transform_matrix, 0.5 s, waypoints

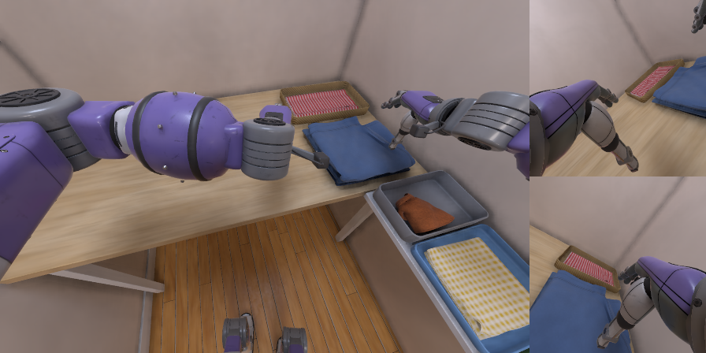R 553 -330 994, 38 -1 -93, 93 -3 38, 96, tips 15 -12 123, 21 105 124, 4 107 126, -13 107 122. L 499 -36 992, 38 -4 -92, -92 10 -38, 96, tips 15 12 123, 24 -106 124, 6 -106 125, -10 -40 66. Base. Head 0 54. Camera 153 0 1316, 58 0 -81, 0 -100 0
right matrix: 0.032 0.926 0.376 0.553 0.999 -0.029 -0.012 -0.330 0.000 0.376 -0.927 0.994; gripper: 0.096; thumb: 0.015 -0.012 0.123; index: 0.021 0.105 0.124; middle: 0.004 0.107 0.126; ring: -0.013 0.107 0.122
left matrix: -0.109 -0.919 0.378 0.499 -0.994 0.101 -0.041 -0.036 0.000 -0.381 -0.925 0.992; gripper: 0.096; thumb: 0.015 0.012 0.123; index: 0.024 -0.106 0.124; middle: 0.006 -0.106 0.125; ring: -0.010 -0.040 0.066
base: 0.000 0.000 0.000
head: -0.001 0.948

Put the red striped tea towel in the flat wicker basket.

right matrix: 0.032 0.927 0.374 0.554 0.999 -0.029 -0.012 -0.330 0.000 0.374 -0.927 0.993; index: 0.021 0.106 0.124; middle: 0.004 0.106 0.125; ring: -0.013 0.106 0.122
left matrix: -0.109 -0.920 0.377 0.500 -0.994 0.101 -0.041 -0.036 0.000 -0.379 -0.925 0.992; thumb: 0.016 0.012 0.123; ring: -0.010 -0.040 0.067
base: -0.045 -0.001 -0.002
head: -0.001 0.947
